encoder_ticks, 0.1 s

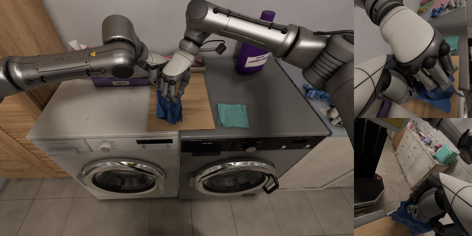R joints 81 37 -63 91 123 -82 -65, 568 1 159, -3 2 -100, -70 71 4, 0, tips 18 46 132, 24 61 134, 6 63 135, -12 59 131. L joints 71 52 -64 119 64 -65 39, 621 57 158, -2 2 -100, -71 71 3, 0, tips 18 -46 132, 24 -61 135, 7 -63 135, -11 -59 132. Torso joints 707. Base. Head 0 49. Camera 135 0 552, 66 0 -76, 0 -100 0
2970,2475,1337,3088,3452,1115,1306,0,18,46,132,24,61,134,6,63,135,-12,59,131,2854,2639,1322,3402,2781,1312,2495,0,18,-46,132,24,-61,135,7,-63,135,-11,-59,132,707,0,0,2048,2048,2603

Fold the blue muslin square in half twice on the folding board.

2966,2455,1348,3068,3471,1067,1247,0,19,58,127,23,52,131,6,57,133,-11,59,131,2851,2647,1319,3444,2745,1260,2599,0,19,-58,127,23,-52,132,6,-58,133,-11,-59,132,707,0,0,2048,2048,2603
